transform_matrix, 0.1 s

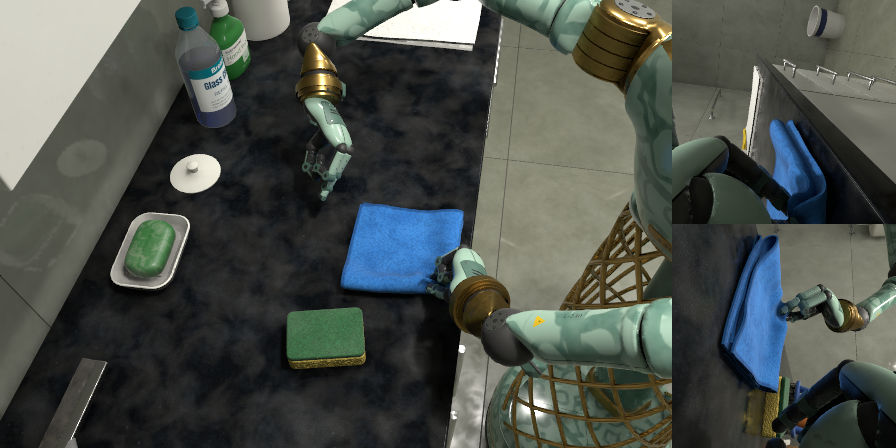R 412 -353 54, 68 24 -70, -14 97 19, 5, tips 16 31 90, 12 61 108, 5 37 62. L 362 -142 27, 27 -51 -82, 72 67 -18, 0, tips 11 -34 104, 14 -49 106, 6 -38 53. Camera 641 166 724, -26 -53 -81, -85 53 -7
right matrix: -0.722 -0.143 0.676 0.412 0.029 0.971 0.236 -0.353 -0.691 0.190 -0.698 0.054; gripper: 0.005; thumb: 0.016 0.031 0.090; index: 0.012 0.061 0.108; middle: 0.005 0.037 0.062
left matrix: -0.640 0.718 0.274 0.362 0.538 0.673 -0.508 -0.142 -0.549 -0.178 -0.817 0.027; gripper: 0.000; thumb: 0.011 -0.034 0.104; index: 0.014 -0.049 0.106; middle: 0.006 -0.038 0.053

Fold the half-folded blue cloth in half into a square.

right matrix: -0.723 -0.143 0.676 0.412 0.029 0.971 0.236 -0.353 -0.691 0.190 -0.698 0.054; gripper: 0.057; thumb: 0.013 -0.008 0.104; index: 0.013 0.088 0.105
left thumb: 0.013 -0.043 0.101; index: 0.015 -0.041 0.103; middle: 0.006 -0.037 0.053
